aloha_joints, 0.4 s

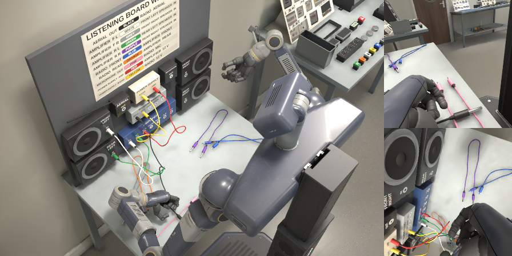R joints 66 61 -43 99 96 -100 134, 478 -240 380, 38 92 -10, 9 -14 -99, 12, tips 17 27 107, 17 66 108, 6 43 74, -10 40 66, -21 39 60. L joints 68 43 -89 74 96 -100 -75, 307 200 40, -51 -15 -84, 4 98 -20, 13, tips 18 -27 107, 17 -66 108, 6 -44 74, -10 -40 66, -21 -39 60. Torso joints 571. Base. Camera -272 718 1571, 42 -45 -79, -71 -70 2
[1.186, 0.751, -1.561, 1.285, 1.679, -1.751, -1.306, 0.13, 0.018, -0.027, 0.107, 0.017, -0.066, 0.108, 0.006, -0.044, 0.074, -0.010, -0.040, 0.066, -0.021, -0.039, 0.060, 1.156, 1.065, -0.758, 1.732, 1.667, -1.738, 2.335, 0.13, 0.017, 0.027, 0.107, 0.017, 0.066, 0.108, 0.006, 0.043, 0.074, -0.010, 0.040, 0.066, -0.021, 0.039, 0.060, 0.571, 0.000, 0.000, 0.000]

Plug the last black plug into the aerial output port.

[1.230, 0.690, -1.674, 1.385, 1.542, -1.679, -1.233, 0.14, 0.017, -0.027, 0.106, 0.017, -0.067, 0.107, 0.006, -0.044, 0.074, -0.010, -0.040, 0.066, -0.021, -0.039, 0.060, 1.155, 1.066, -0.759, 1.731, 1.667, -1.737, 2.335, 0.12, 0.018, 0.028, 0.107, 0.017, 0.066, 0.108, 0.006, 0.043, 0.074, -0.010, 0.040, 0.065, -0.022, 0.040, 0.059, 0.571, 0.000, 0.000, 0.000]
